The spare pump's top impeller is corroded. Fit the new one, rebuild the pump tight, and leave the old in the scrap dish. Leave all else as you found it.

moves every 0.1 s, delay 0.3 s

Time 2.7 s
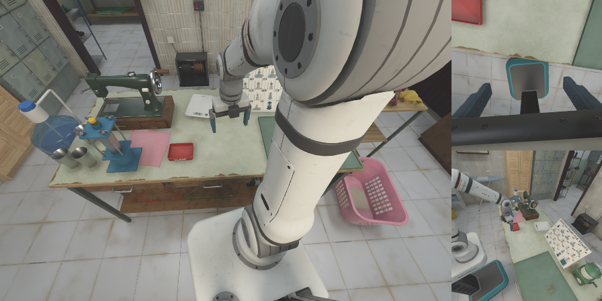C553 R502619369499600499596501529110e521511291

hold
B500500502
B500500508
B500500518
B500500531
B500500542
R499500500 B500500554
B500501564
B501501574
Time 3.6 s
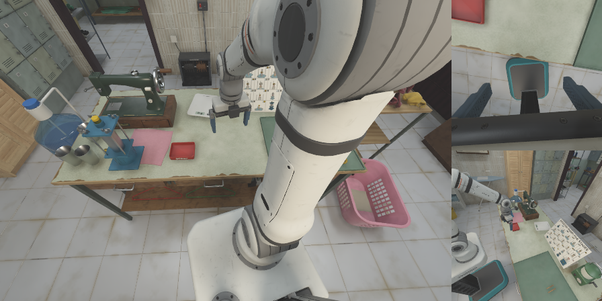C553 R502619369499600499596501529110e521511291

R500500499 B501502584
B501502593
R500500499 B501502601
R500499499 B501504606
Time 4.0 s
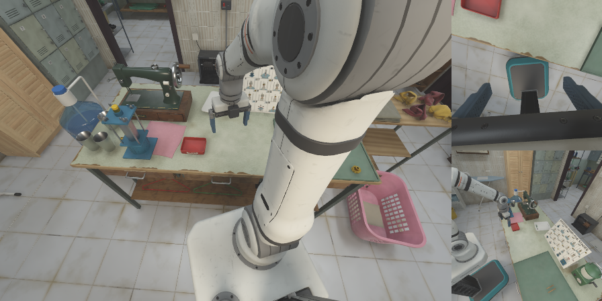C553 R502619369499600499596501529110e521512291

B501504612
B500503615
B500505618
R500500500500499500500 B502508615
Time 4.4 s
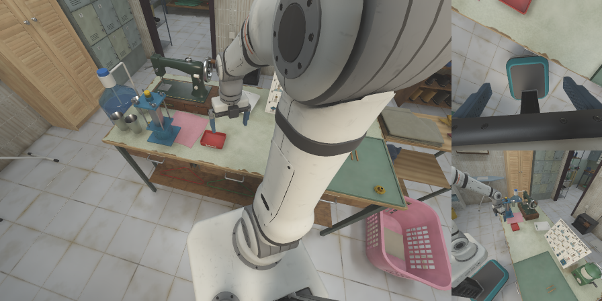C553 R502619369499600499596501529110e521511290

B500506615
B498505618
B502511608
B502512598
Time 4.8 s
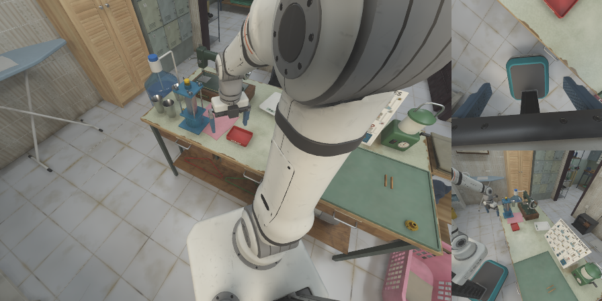C553 R502619369499600499595501530110e522511291

B499506589
B500509590
B501514577
B498511569
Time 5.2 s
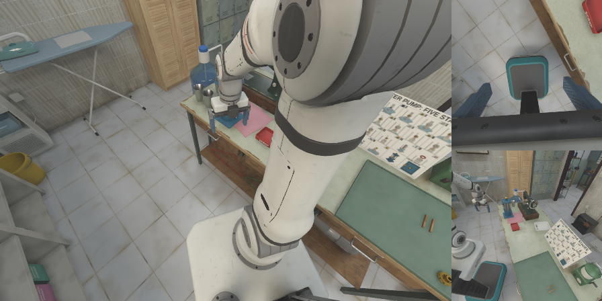C553 R503620368500600499595500530110e524511290

B497510567
B500514555
R495502503 B498514545
R498502502500501500500 B496512534
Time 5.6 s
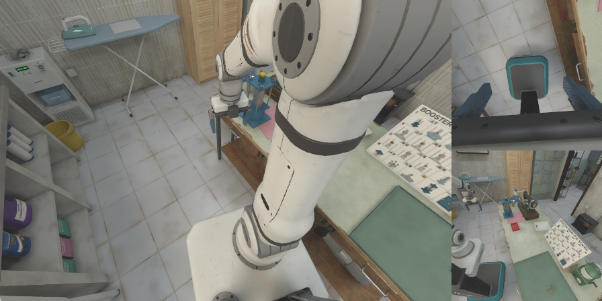C553 R502620369500600499595500530110e523511290

B496513528
B497514519
R496501502 B500514513
R503500500 B509514508
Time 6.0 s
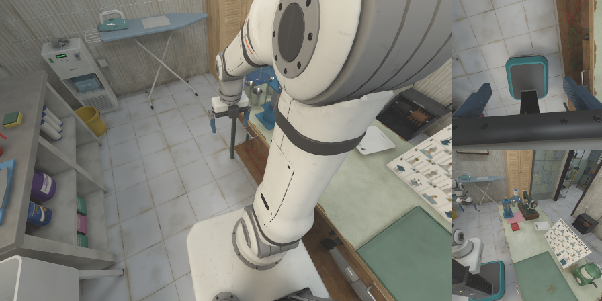C553 R502619369499600499595501530110e521512291

R503499500 B521514501
B531513490
B536511482
B534510482
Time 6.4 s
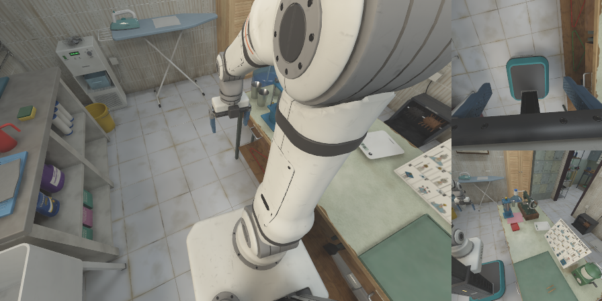C553 R502619369499600500596501529110e520512292

B528510482
B518510481
B507510479
B501510475
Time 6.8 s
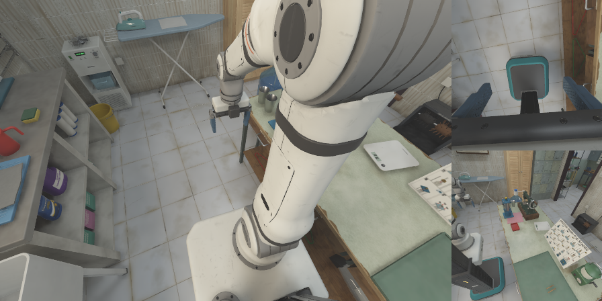C553 R502619369499600499596501530110e521512290

B499509473
B499508464
B499509453
B498508441
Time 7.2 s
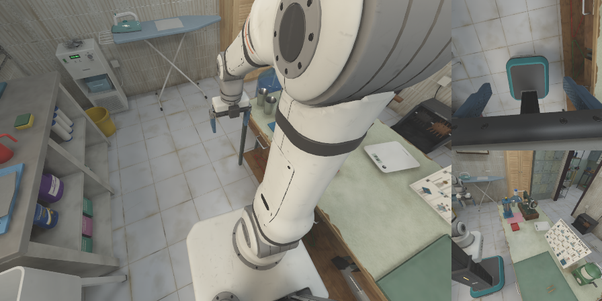C553 R502619369499600499596501529110e521511291

R501500500 B498508430
B498507420
R501500500 B499507410
B499507399
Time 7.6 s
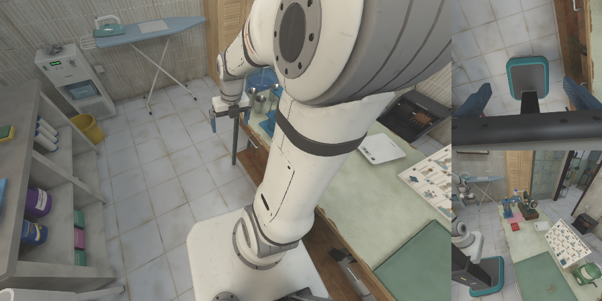C553 R502619369499600499596501529110e521511291

B499507391
R500500500500501500500 B499506385
B499505380
B499505379
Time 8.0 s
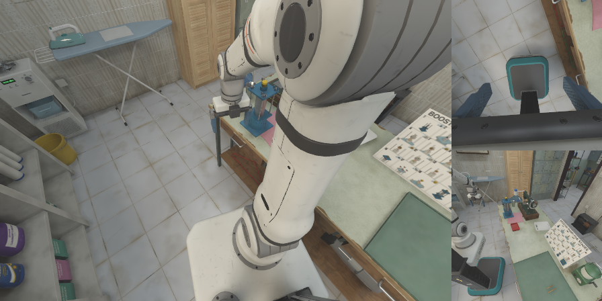C553 R503619369499600499596501529110e521511291

B499504381
B501501383
B500502387
R500500499 B498504392
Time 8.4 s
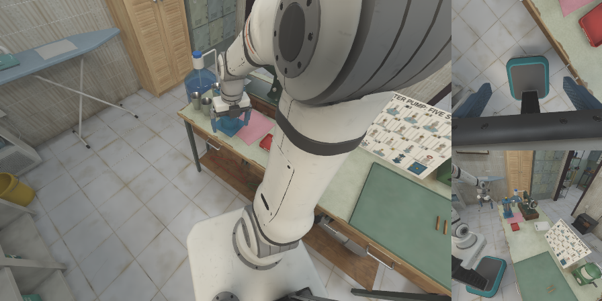C553 R503619369499600499596501529110e521512291

B501500404
B502498414
R501502504 B499501424
B500500436
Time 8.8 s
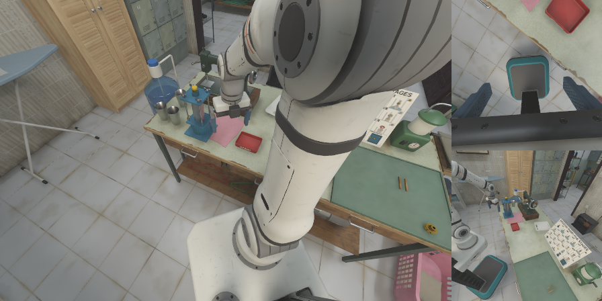C553 R503619369499600499596501529110e522511292

B502496451
R502502505499499500500 B501497461
B501498473
B503497479
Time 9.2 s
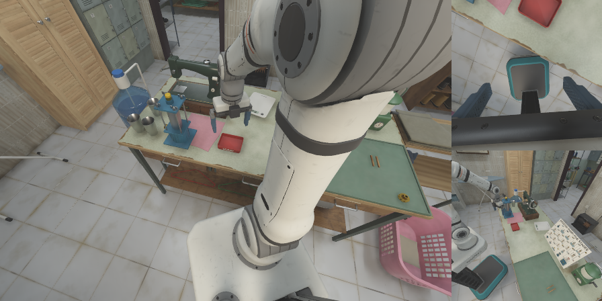C552 R503618370499600500596501529110e522511293

B505497474
B508497461
B513496445
B517496429
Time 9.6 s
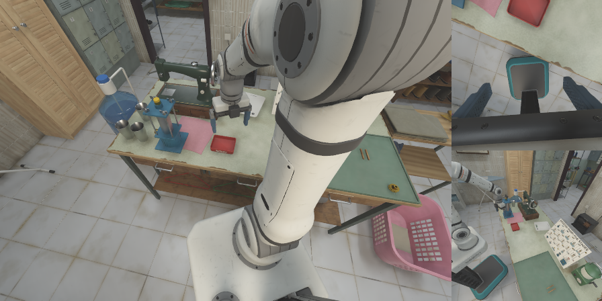C553 R502619369499600499596501530110e521511292

R502501503 B518496419
B517497410
B521493411
B522491421
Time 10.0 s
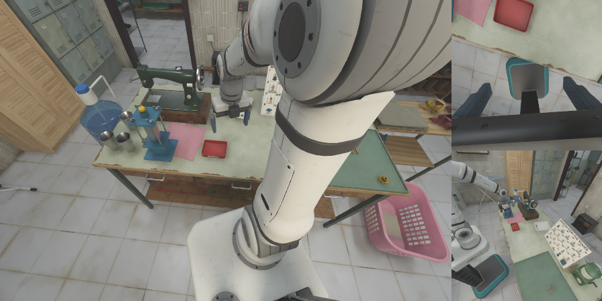C553 R502619369499600499596501530110e521511291

B515497438
B512496446
B510491470
B504492483
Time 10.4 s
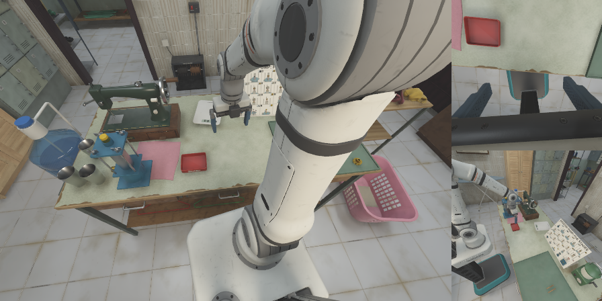C553 R502620368499600498596502529110e519512288

hold
R497497494
hold
hold
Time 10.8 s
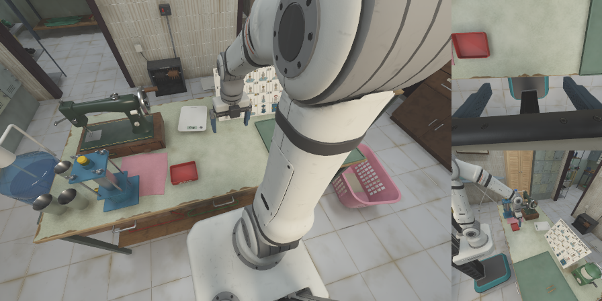C553 R502620369499600499596501530110e521512290

hold
hold
hold
hold
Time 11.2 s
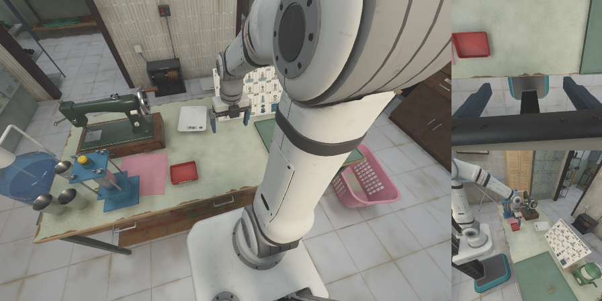C553 R502619369499600499596501530110e521511290

hold
R500500500
R499500500500500500460 B500500500
R491500499500500500460
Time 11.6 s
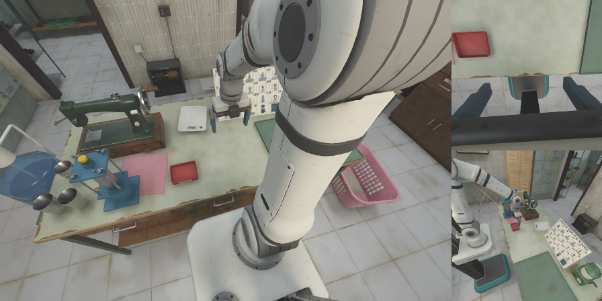C553 R502619369499600499596501530110e521511291

R482499497500500500460
R470498494500501500460
R461498493500501500460
R452498492500500500460
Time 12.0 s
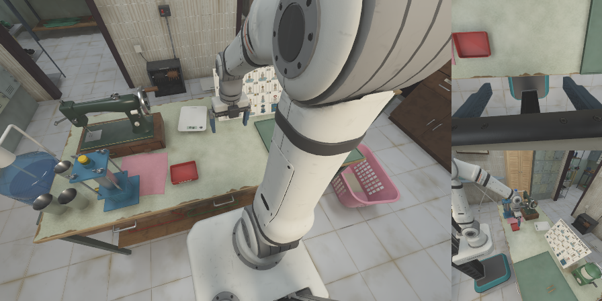C553 R501619369499600499596501530105e521512291

R446498492500500501467
R442498491
R442497490
R442497490500501500500
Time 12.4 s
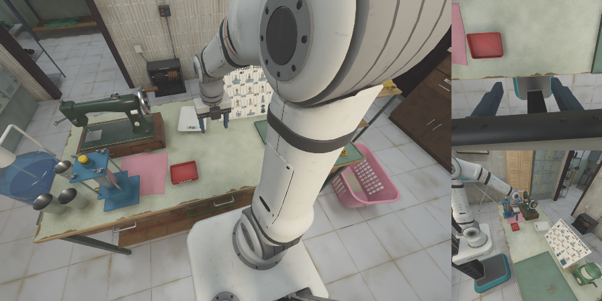C553 R485618366500600499596500529069e518512292

R442497490
R443498490
R444498490
R444498490
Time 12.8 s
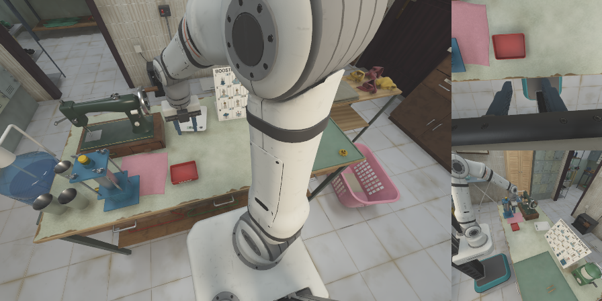C553 R461617362500600499596500528045e510513297

R443498490
R443498490500501501500
R443498491
R444498491
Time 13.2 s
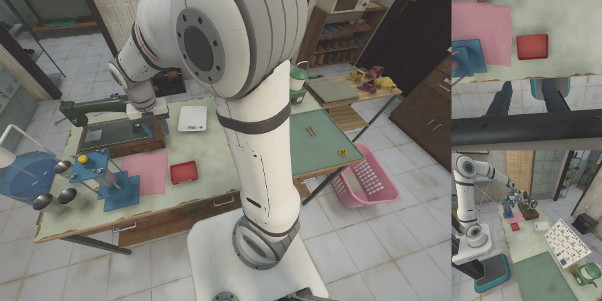C553 R437616357500600500596500528045e499516301

R443498491
R442499491
R442499490
R443499490500501501500
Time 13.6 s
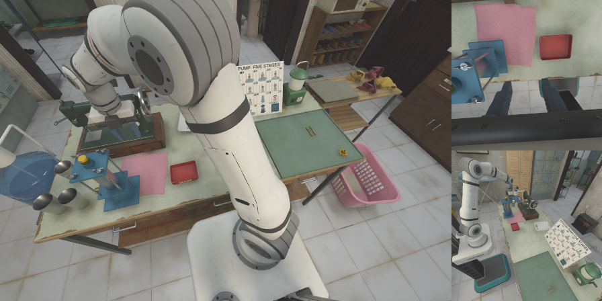C553 R414615353500600500596500527045e485522305

R444499490
R446500490
R449501491
R457502493
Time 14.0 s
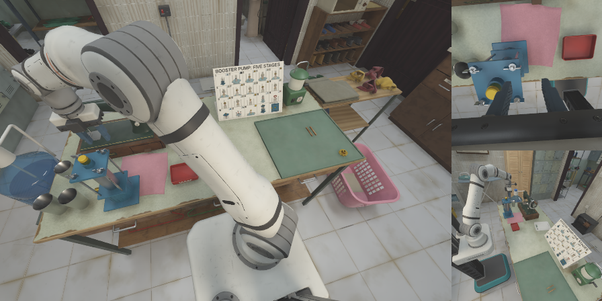C553 R389615349500600500596500526045e469532307

R467503495500501500500
R480507496
R490511498
R497508500
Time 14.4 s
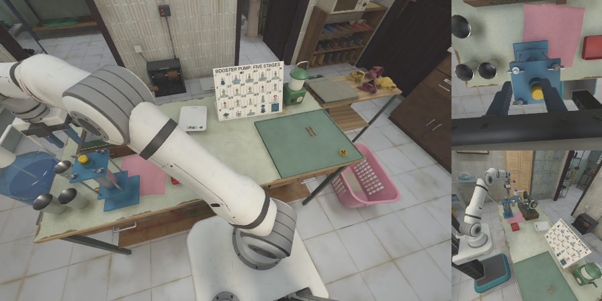C553 R368615345500600500597500526045e453546308

hold
hold
hold
hold
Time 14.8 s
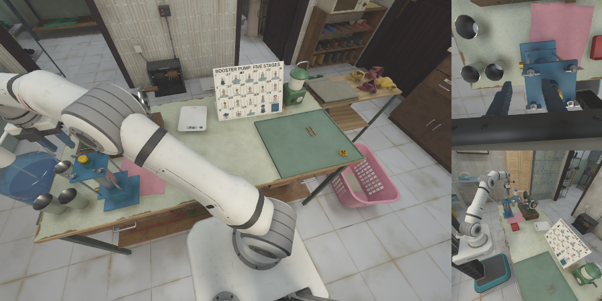C553 R362619344500600500597500525045e448553309

R504508501
R507516501500499500500
R505520501
R501519501
R500518500
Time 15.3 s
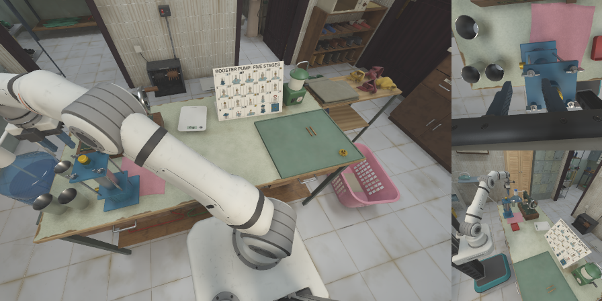C553 R363620344499600500597501525045e448552309

R500514500
R501510500
R500508500
R500506500
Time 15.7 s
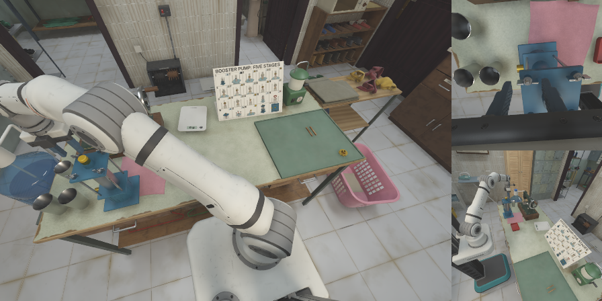C553 R364628345500600500597500526045e448552309

R500505499
hold
hold
R500500500500500500460
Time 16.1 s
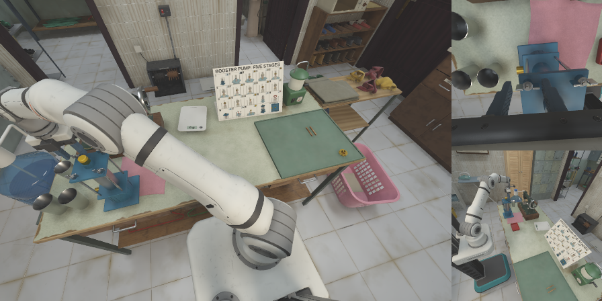C553 R364632345500600500597500526045e448553310

R501500500500500500460
R501500500500500500460
hold
hold
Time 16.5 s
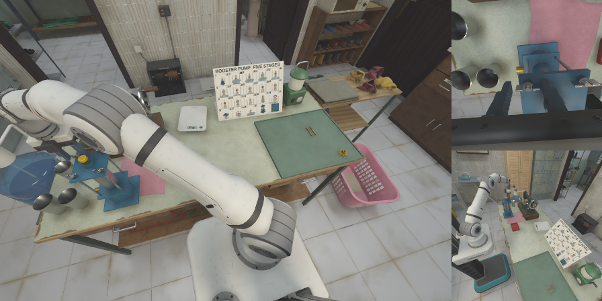C553 R364632344500600500597501526041e447553309

hold
R499500500500478500500
R499500500500457500500
R499500500499447500500
R499500500499449500500
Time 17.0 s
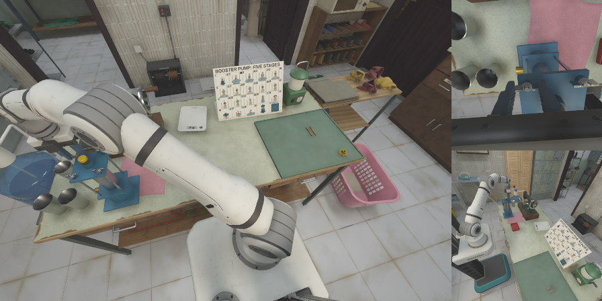C553 R364632345500600500597500526035e448553310

R499500500500467500500
R500500500500487501514
R500500500500498501510
hold
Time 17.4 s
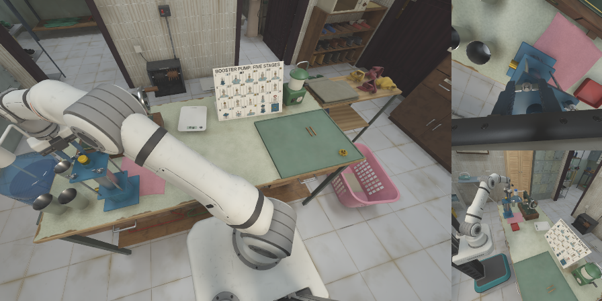C553 R363632345500600499559501581035e447553310

hold
R499499501
R493499504
R488500508
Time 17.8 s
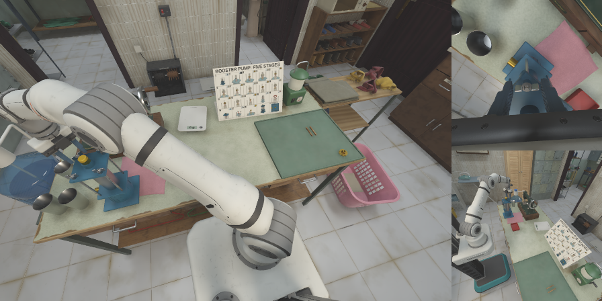C553 R363633345500600499550501587045e448553310

R492501510
R502500509
R518499498
R527500488
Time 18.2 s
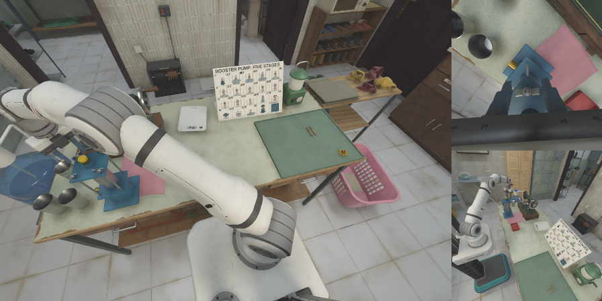C553 R360632347500600499550501586045e445557311

R525500490
R517499499
R511499510
R510500517
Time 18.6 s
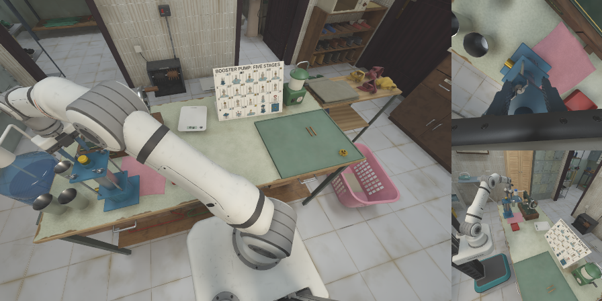C553 R366633346499600499550501586045e450551310

R507499517
R500500515
R486500515
R476500515
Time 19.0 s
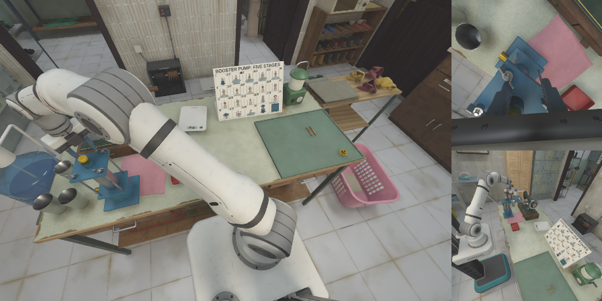C553 R371633349499600499550501587046e454547311

R477501510
R484501501500500500500
R488500489
R489499482
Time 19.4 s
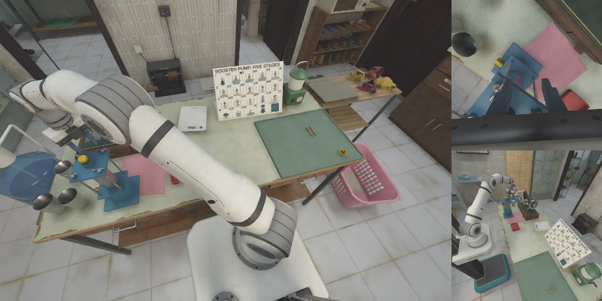C553 R367632355500600499550501587045e450553315

R494500482
R501499485
R514499486
R524499485
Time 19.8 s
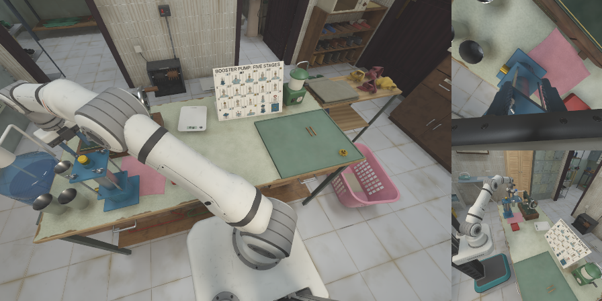C553 R361633352500600499550501587044e446558314

R525499489
R518499498
R512500509
R511500516
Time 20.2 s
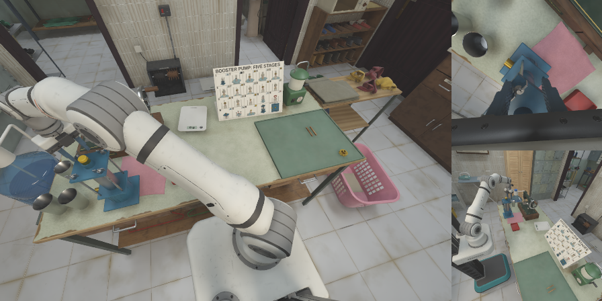C553 R366633347500600499550501586045e450551310

R507500517
R500500515
R486501514
R475500514
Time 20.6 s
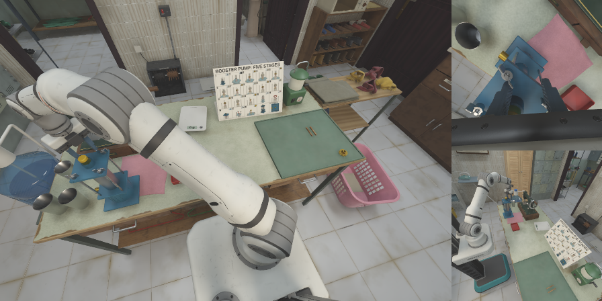C553 R372633349500600499550501587045e454547311

R476501509
R483501501
R488500490
R489499483
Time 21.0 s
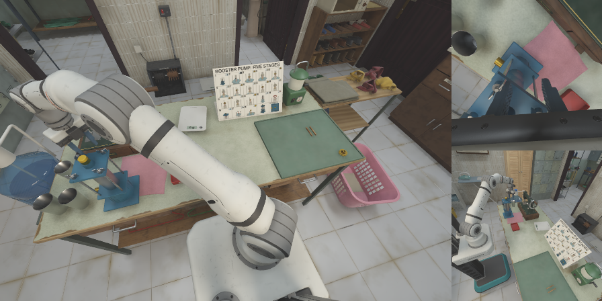C553 R367632355500600499550501587045e449553315

R493499483
R500499485
R514499486
R524498485
